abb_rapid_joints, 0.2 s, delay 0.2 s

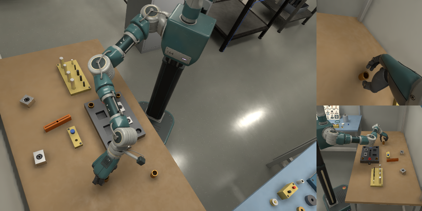R joints 72 16 -79 66 37 -73 70, 711 -29 55, 0 0 -100, 96 -27 0, 40, tips 15 19 124, 24 74 125, 6 74 125, -9 40 66, -21 39 60. Torso joints 731. Base. Camera 934 80 980, -58 -4 -81, -37 91 21
MoveAbsJ [71.7,16.1,-79.0,65.8,37.1,-73.1,70.2], vmax, fine, tool0;
g_MoveTo 39.8;
Set_thumb [14.7,19.2,124.2];
Set_index [23.7,74.0,125.5];
Set_middle [6.2,74.0,125.1];
Set_ring [-9.5,40.2,65.8];
Set_little [-21.1,38.7,59.6];
Set_torso [730.7];
Set_base [0.0,0.0,0.0];

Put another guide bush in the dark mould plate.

MoveAbsJ [70.0,16.0,-79.2,65.0,35.8,-71.2,70.9], vmax, fine, tool0;
g_MoveTo 29.9;
Set_thumb [14.7,24.2,124.2];
Set_index [23.7,69.0,125.5];
Set_middle [6.2,69.0,125.1];
Set_ring [-9.5,40.3,65.8];
Set_little [-20.9,38.7,59.7];
Set_base [0.0,-0.1,0.0];
